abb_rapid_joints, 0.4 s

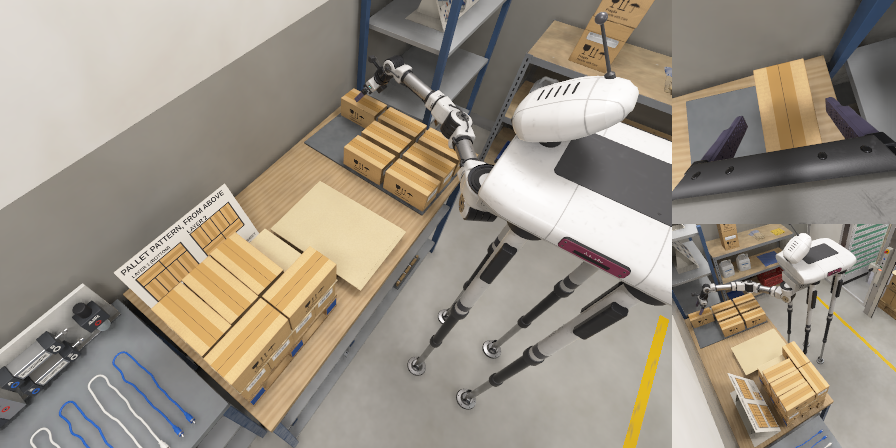R joints 57 87 -74 47 -98 65 -10, 930 -399 1024, 56 -4 -82, -4 -100 1, 110. Torso joints 684. Base. Camera 170 827 2081, 34 -45 -83, -80 -60 0
MoveAbsJ [57.4,87.1,-74.1,47.3,-98.1,65.5,-10.2], vmax, fine, tool0;
g_MoveTo 110.0;
Set_torso [683.6];
Set_base [0.0,0.0,0.0];

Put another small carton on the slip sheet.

MoveAbsJ [57.9,84.4,-75.4,48.1,-99.2,62.8,-10.0], vmax, fine, tool0;
Set_base [0.0,0.1,0.0];
